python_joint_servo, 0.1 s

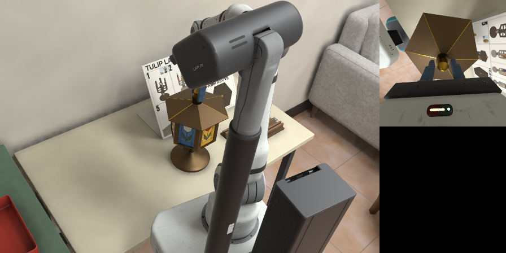R joints 12 2 122 0 56 85, 432 -82 1049, 0 0 -100, 99 -13 0, 39. Torso joints 479. Base. Camera -428 477 1826, 63 -40 -67, -47 -88 8
arm.servo_j([0.216, 0.035, 2.128, -0.004, 0.974, 1.485])
arm.gripper.move(0.039)
torso.move(0.479)
base.move(0.000, 0.000, 0.000)

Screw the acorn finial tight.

arm.servo_j([0.218, 0.040, 2.122, 0.000, 0.982, 1.043])
base.move(0.000, 0.000, -0.001)
